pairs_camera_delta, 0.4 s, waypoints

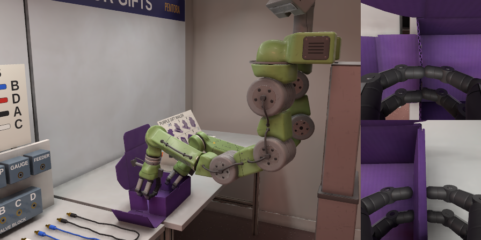R -38 297 1597, -47 80 37, 40 -18 90, 15, tips 18 -17 127, 18 13 126, -18 13 126, -18 -16 127. L -131 302 1377, -16 95 27, 44 -17 88, 0, tips 18 10 130, 18 -2 127, -18 -5 126, -18 7 132. Base. Camera 635, 0 -98 -20

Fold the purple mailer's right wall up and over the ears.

R: position x=+0 y=+3 z=+4 rotation rx=+0.4 ry=-0.3 rz=+1.0 grip=-15 thumb thumb_x=+0 thumb_y=+5 thumb_z=+0 index index_x=+0 index_y=-4 index_z=+0 middle middle_x=+0 middle_y=-4 middle_z=+0 ring ring_x=+0 ring_y=+11 ring_z=-2 | L: position x=+2 y=+13 z=+1 rotation rx=-0.3 ry=+0.1 rz=-0.4 grip=+1 thumb thumb_x=+0 thumb_y=-3 thumb_z=-1 index index_x=+0 index_y=+0 index_z=+2 middle middle_x=+0 middle_y=+1 middle_z=+3 ring ring_x=+0 ring_y=-9 ring_z=-4 | base forward=+0 left=+0 turn_left=+0.0
